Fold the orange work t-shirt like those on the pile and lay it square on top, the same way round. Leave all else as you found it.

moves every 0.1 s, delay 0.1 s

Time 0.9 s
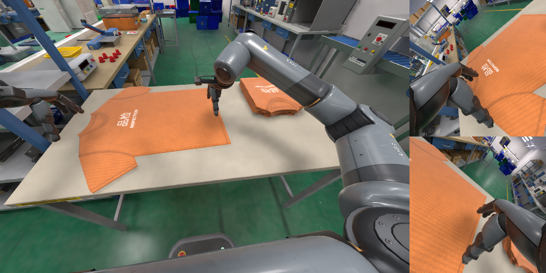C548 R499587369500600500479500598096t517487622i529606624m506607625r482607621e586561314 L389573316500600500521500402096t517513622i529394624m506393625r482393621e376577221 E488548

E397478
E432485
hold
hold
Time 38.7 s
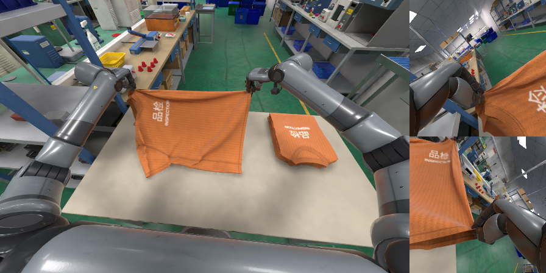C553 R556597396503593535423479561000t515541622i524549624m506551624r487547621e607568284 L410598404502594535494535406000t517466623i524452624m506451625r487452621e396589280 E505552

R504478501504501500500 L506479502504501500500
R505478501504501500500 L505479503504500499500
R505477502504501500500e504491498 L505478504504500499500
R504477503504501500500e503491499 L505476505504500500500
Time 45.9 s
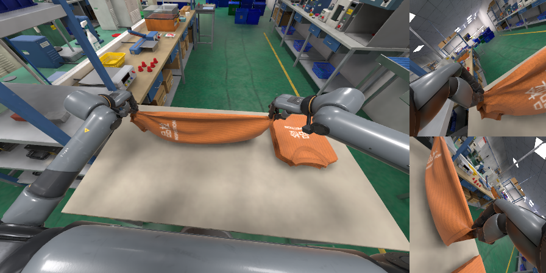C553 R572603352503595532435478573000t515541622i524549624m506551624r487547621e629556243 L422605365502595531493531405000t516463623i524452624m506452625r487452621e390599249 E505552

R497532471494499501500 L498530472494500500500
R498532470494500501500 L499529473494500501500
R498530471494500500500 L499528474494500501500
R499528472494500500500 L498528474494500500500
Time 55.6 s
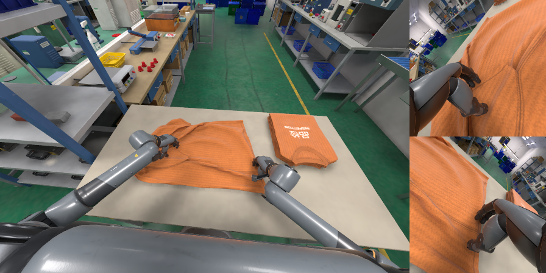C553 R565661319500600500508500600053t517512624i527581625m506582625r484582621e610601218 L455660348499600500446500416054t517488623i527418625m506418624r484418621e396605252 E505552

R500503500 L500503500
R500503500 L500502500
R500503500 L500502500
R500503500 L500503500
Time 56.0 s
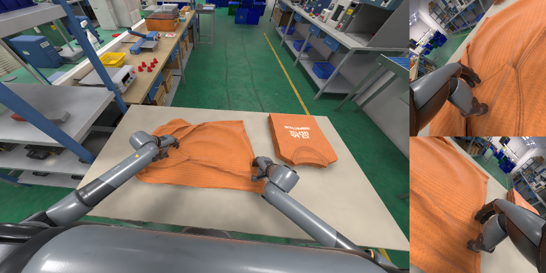C553 R565662319500600500508500600053t517512624i527581625m506582625r484582621e610601218 L455661348499600500446500416054t517488623i527418625m506418624r484418621e396605252 E505552

L500503500r500500499
Rm500501500 L500503500
R501503499499500500500i500501500
Lt500501501
R500503500
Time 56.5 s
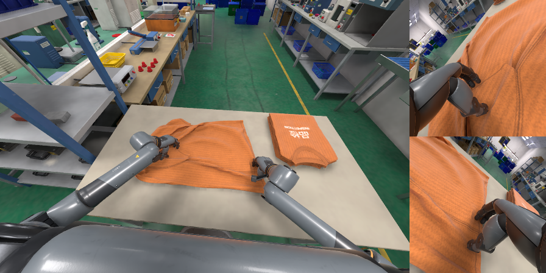C553 R565662319500600500508500600053t517512624i527582625m506582624r484582621e610602218 L455661348499600501446500416054t517488623i527418625m506418624r484418620e396605252 E505552

Ri500501499 Lr500500501
hold
Li500501500
Rt500506500i499494500m500495500r501495500 Lt500495500i499506500m500505500r500505500
Rt500511500i499488501m500489501r501489500 Lt500490499i499511500m500511500r501511500
Rt500512500i499488501m500488501r501488500 L500503500t500489499i499512500m500512500r501512500
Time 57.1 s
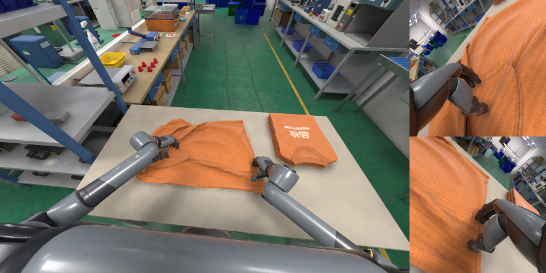C553 R565662320500600500508500600051t517513624i527579624m506580624r485579621e610602219 L455661348499600501446500416050t516487624i526421625m506420624r484420621e396605252 E505552

Rt500511500i499489500m500488500r501490500 Lt500489500i499511500m500511500r501511500
Rt500504500i499494500m500501500r500496500 L499503499t500492500i499506500m500505500r501506500
Rt500504500r500497500 Lt500497500i500505499m500504500r500505500
Rt500505500i500498500m500505500 L499504499t501500500m500501500
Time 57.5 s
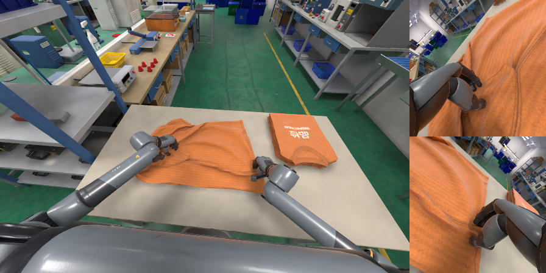C553 R565662320500600500508500600031t516522624i525568625m506572625r486568621e610602219 L455661348500600501446500416028t516476624i526430625m506432625r485431621e396605252 E505552

Rt501505499i500495499m500496500r500495500 Lt501490498i499509498m500503499r501508499
Rt502517496i499488497m500491499 Lt502480495i499512497m500506498
Rt503526491i499482494m500488497r500496500 Lt502478493i499513497m500507498
Rt502521493i499486496r500497500 Lt501488496i499507498r500505500
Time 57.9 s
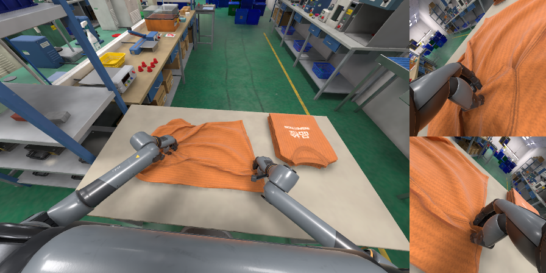C553 R565662320500600500508500600015t517533622i525561624m506569624r486563621e610602218 L455662348499600501446500416009t517464621i525441623m506436623r486436621e397605252 E505552

Rt501513495i499491497m500493498r500497500 Lt501493498i500505499m500504499r500505500
Rt502513495i499490497m500495499r500497500 Lt502486495i499510497m500505499r500505500
R500502499t502515494i499489496m500495499r500497500 Lt502484494i499511497m500506499r500505498
Rt502516493i499487496m500494499r500497500 Lt502483493i499513496m500506499r500505498
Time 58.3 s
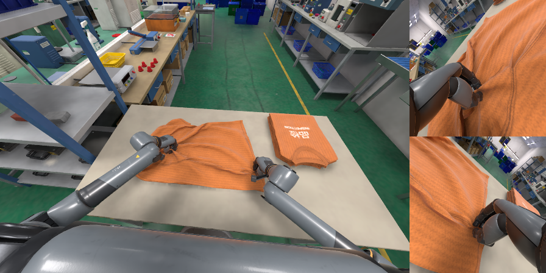C553 R565663319500600500508500600002t518541620i524557623m506562622r486560621e610602218 L455662348499600501446500416001t517459620i524442623m506441623r486439621e396605252 E505552

R500503499t502517493r500497500 L499504499t503482492i499514495m500507498
Ri499486495m500494498 Li499515495
Rt502519492i499486495m500494498r500497500 Lt503481491i499515494m500507498
Ri499485495 Lt503480491i499516494
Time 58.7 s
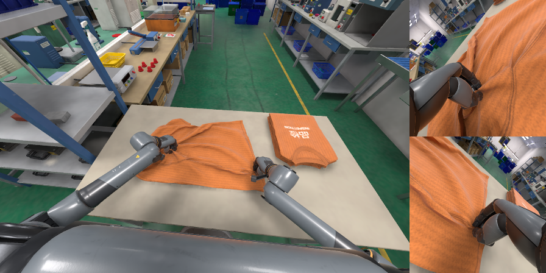C553 R565662320500600501508499600001t518541620i524556623m506560623r487556621e610602218 L455662349499600501446500416000t517459621i524443624m506443623r487443620e397605252 E505552

Ri499485494m500493498 Lm500507498
R500503499t503520491i499484494m500493498r500498500 Lt503479491m500507497
Rm500493498 Li499516493r500501500
Rt503521491m500493498 Lt503478490i499517493m500507497
Ri499484493m500492497r500499500 L499503499
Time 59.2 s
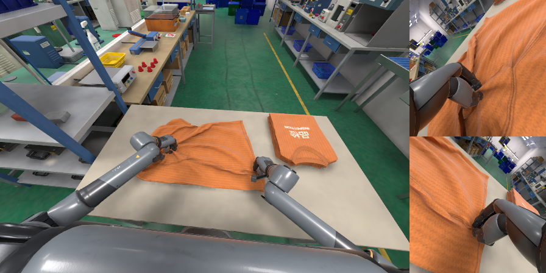C553 R565662320500600501508499600001t517540621i524556624m506559624r487553621e610602218 L455662349500600501446500416000t517459621i524443624m506444624r487443620e397605252 E505552

Rt503522490r500499500 Lr500501500
R500503499i499483493 Lm500508497
Rr500499500 Lr500501500
Lr500502500
Rt503523490m500492497
hold
Lr500502499
Ri499482492m500491496r500499500
Rt503523489
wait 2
R501501499 L499500499t503477490
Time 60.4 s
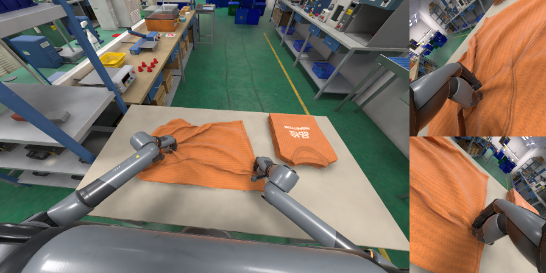C553 R565662320500600500508500600000t517540622i524556625m506559624r487551621e610602218 L455662348499600501446500416000t517459621i524443624m506444624r487446619e396605252 E505552

R501497499 L498494499499500500500
R501492498 L498488499i499518493
R501487498 L499483498m500509496
R501485499 L498481496499500500500t504477489
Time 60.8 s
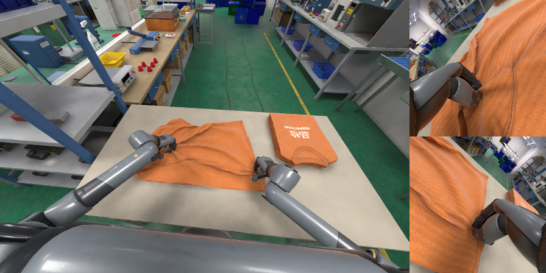C553 R565661319500600500508500600000t517540622i524556625m506558624r487551621e610601218 L455659348500600500446500416000t517459622i524443625m506444624r487446619e395604251 E505552

R501484499 L498480495499501499500t504476489i498519492
R500484497499500500500 L498480493
R499485495 L497480491500501500500
R500485492 L496480490m500509496
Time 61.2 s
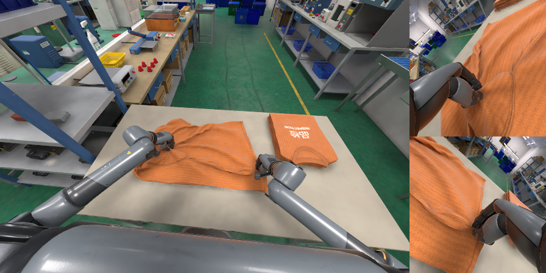C553 R566654318500600499508501600000t517540622i524556625m506558624r487551621e612598217 L454650345500600499446500416000t517459622i524444625m506445624r487447619e392601250 E505552

R501485489 L496480489500501500500
R501487488 L497482488
R501489488 L498484487500501500500
R501491489 L499486488
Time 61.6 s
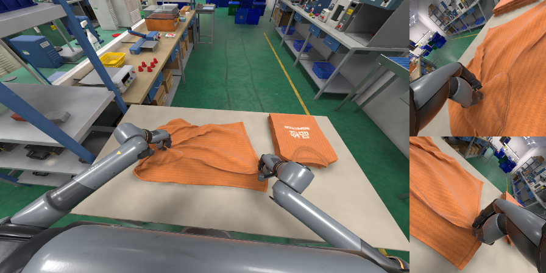C553 R566648314500600499508501600000t517540622i524556625m506558624r487551621e614595214 L453642341500600500445500417000t517459622i524444625m506445624r487447619e388597247 E505552

R500492491 L499489488499501500500
R499495493 L499493492
L500497496
hold
